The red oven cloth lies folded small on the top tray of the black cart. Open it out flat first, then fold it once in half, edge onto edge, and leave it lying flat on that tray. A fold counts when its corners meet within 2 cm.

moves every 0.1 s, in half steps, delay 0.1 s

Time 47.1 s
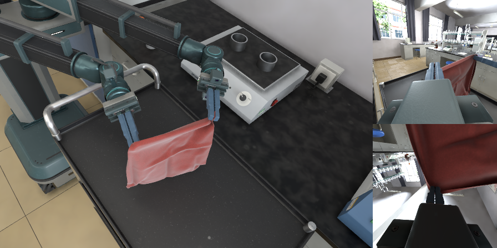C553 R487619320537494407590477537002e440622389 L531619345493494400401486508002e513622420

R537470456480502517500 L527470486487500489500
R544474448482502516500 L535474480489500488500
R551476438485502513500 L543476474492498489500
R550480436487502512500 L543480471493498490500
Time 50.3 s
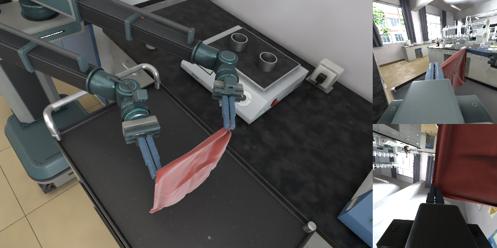C553 R498624305538501407592507538002e453622374 L540624341492501400400498508002e524622415

R456568542526496523500 L461570545535500497500
R452568547528494522500 L459568549535500497500
R449568549528492522500 L458568550535500497500
R449566549528490519500 L456566552533500498500
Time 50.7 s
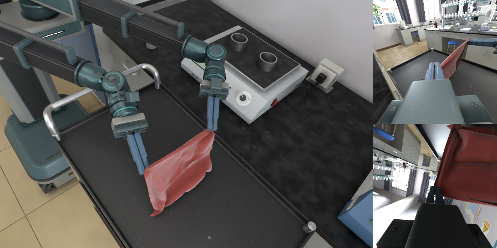C553 R489640316540528413588515545002e441622382 L531641351492528404400498508002e513622423

R449566549530490518500 L456564552533498498500
R448564550530488518500 L456562552535498497500
R448560550529486516500 L454560553535500497500
R448558550531488515500 L454560553535500497500
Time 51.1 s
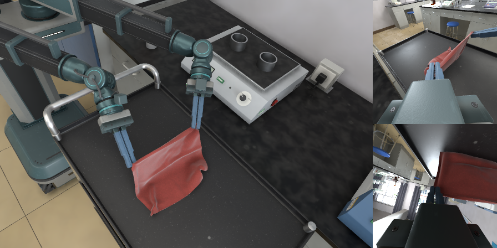C553 R479654327543550425581515556002e430622385 L521654362493550414400498507002e503622428

R449556549531488515500 L457558553535500497500
R451554548531488515500 L459556552535500497500
R451554548531490515500 L458554550535500497500
R450550546532492517500 L459552549535500497500
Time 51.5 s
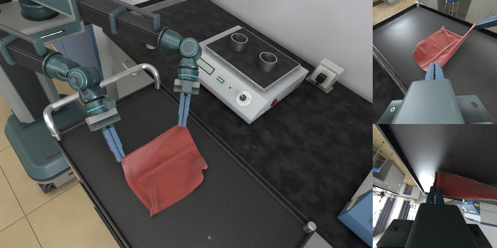C553 R471665337543567440575511565002e423622386 L513665371494567426400498507002e496622429

R451546545529492516500 L460548551535500497500
R454538546526492516500 L462540550532498497500
R454532543522494514500 L464532549528498497500
R455526540521496512500 L464526546525500497500
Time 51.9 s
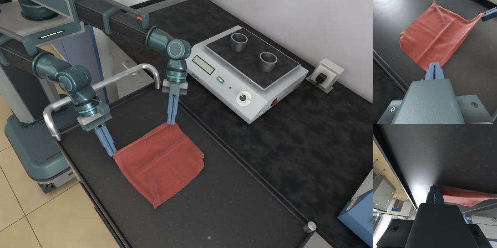C553 R462674347538582458570505572002e417622385 L505674380495582443400498506002e487622429

R458520538518496512500 L467522543522500496500
R460516537515498511500 L468518541520500498500
R463512534513500511500 L471514538518500497500
R474506522507500507500 L483506527
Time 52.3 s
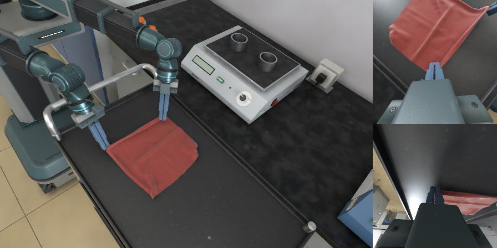C553 R454679355532590470567501574002e412622386 L497679388496589455400499506002e480622430

hold
hold
hold
R507482485487504492500 L513484493488496501500
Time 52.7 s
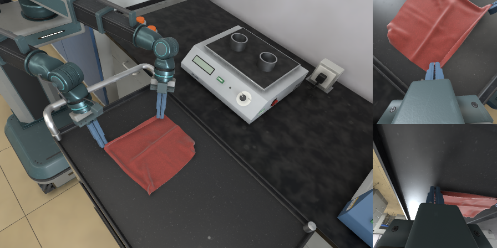C553 R453680357531591472567500574002e411622387 L496679390496590457400499506002e477622430

R520466473475508483500 L523470481475494503500
R522458472472510481500 L526460481469494505500
R518452474470512479500 L523454484467494506500
R513448481470512479500 L516450488466492505500
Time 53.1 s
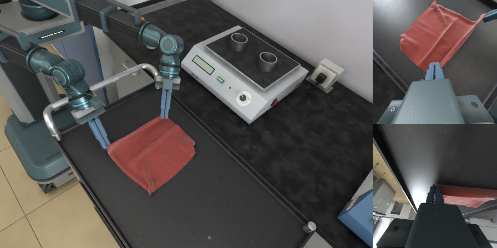C553 R457673352539581456571505570002e411622390 L500673385494581441400495503002e481622434

R507446485470512482500 L513448493466492505500
R500442493470514482500 L506444501467494506500
R497440500470514482500 L501440504467496506500
R496438501470514482500 L497438507466496505500
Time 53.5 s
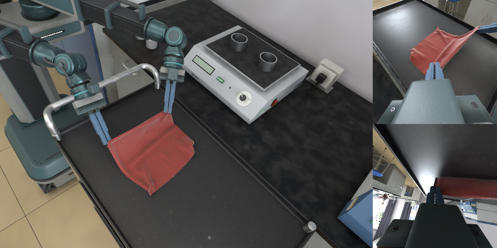C553 R459661350544561434579510561002e409622401 L502661384493561421401490501002e484622444

R494434499470516482500 L497436507467494506500
R494432502470516482500 L496434508467494506500
R494428502470516482500 L494430509467496506500
R492426503470514479500 L493428510467496506500
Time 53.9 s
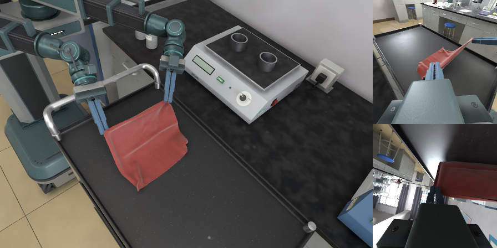C553 R459648350542540418586512550002e409622409 L501647384493539408401485501002e482622452

R491422504470512479500 L492426513467494506500
R485420511470510479500 L484426519466492505500
R478420518471510477500 L477424526466492505500
R468420531471508477500 L469420535465492506500
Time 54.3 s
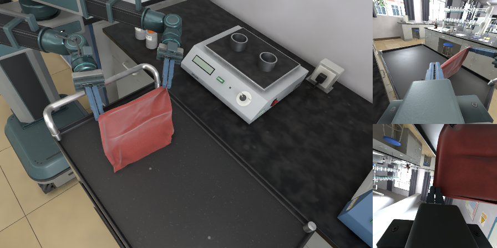C553 R458634351540518410590509542002e409622414 L499634387496518402402481500002e479622457

R458418540471506477500 L460420544465492506500
R452418550471504477500 L453418551465492506500
R452424550472504478500 L452422552466494507500
R468450531482502486500 L467450533479496505500
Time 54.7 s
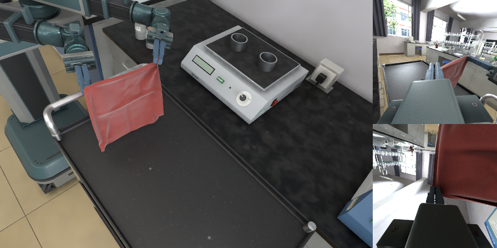C553 R448616362537489408593502537002e401622425 L490616398502489401403476501002e465622468

R487480509
L498494501
hold
L497496502500500500500
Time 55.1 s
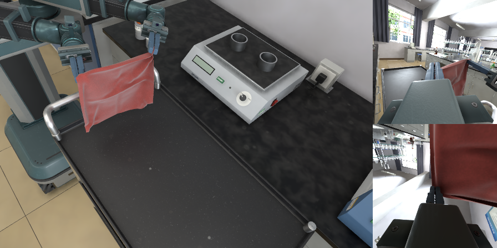C553 R447614363537485408593501537002e400622426 L489614399503486401403475501002e463622469

hold
hold
hold
hold
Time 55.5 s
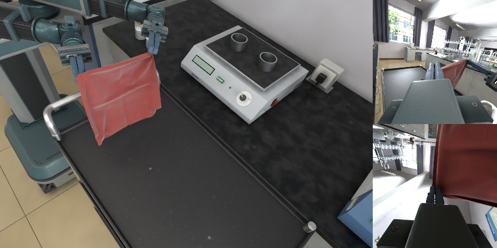C553 R447614363537486408593501537002e400622426 L489614399503486401403475501002e463622469

hold
hold
hold
hold
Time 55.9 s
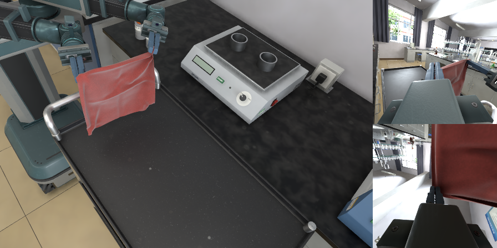C553 R447614363537486408593501537002e400622426 L489614399503486401403475501002e463622469

hold
hold
hold
hold
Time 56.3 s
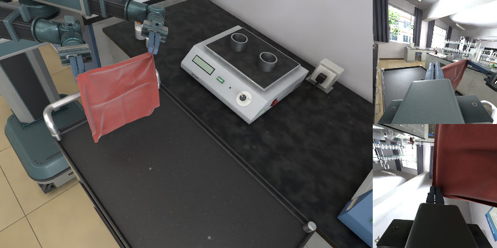C553 R447614363537486408593501537002e400622426 L489614399503486401403475501002e463622469

hold
hold
hold
hold
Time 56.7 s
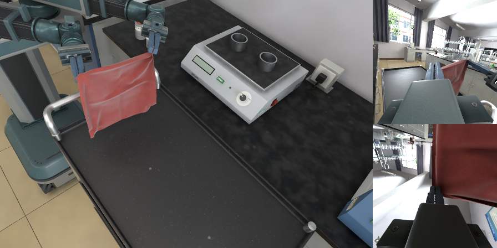C553 R447614363537486408593501537002e400622426 L489614399503486401403475501002e463622469

hold
hold
hold
hold
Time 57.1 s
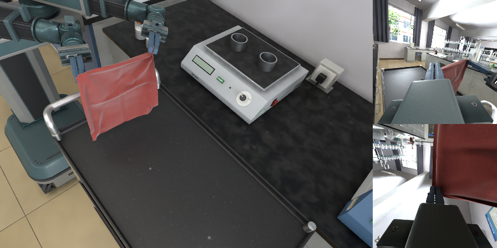C553 R447614363537486408593501537002e400622426 L489614399503486401403475501002e463622469

hold
hold
hold
hold
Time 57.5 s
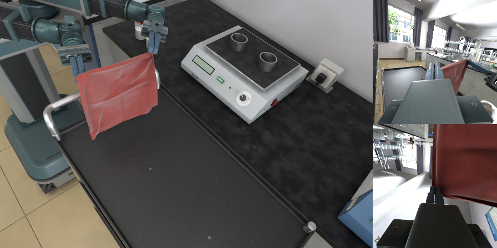C553 R447614363537486408593501537002e400622426 L489614399503486401403475501002e463622469

hold
hold
hold
hold
